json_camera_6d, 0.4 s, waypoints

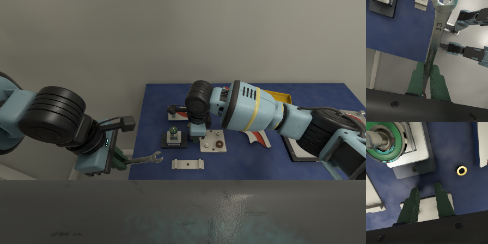R 46 54 617, 0 59 81, 1 -81 59, 26. L -160 107 427, 21 56 80, 7 81 -58, 12. Base. Head 0 54. Camera 551, 0 -59 -81
{"right": {"position": [0.046, 0.054, 0.617], "rotation": [-1.000, -0.009, 0.009, 0.012, -0.811, 0.585], "gripper": 0.026}, "left": {"position": [-0.160, 0.107, 0.427], "rotation": [0.976, -0.174, -0.128, 0.067, 0.809, -0.584], "gripper": 0.012}, "base": [0.000, 0.000, 0.000], "head": [0.000, 0.944]}

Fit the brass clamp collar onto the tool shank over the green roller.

{"right": {"position": [0.042, 0.034, 0.611], "rotation": [-0.981, -0.156, 0.115, 0.194, -0.796, 0.574], "gripper": 0.026}, "left": {"position": [-0.160, 0.107, 0.427], "rotation": [0.976, -0.174, -0.129, 0.067, 0.809, -0.584], "gripper": 0.000}, "base": [0.000, 0.000, 0.000], "head": [0.000, 0.943]}
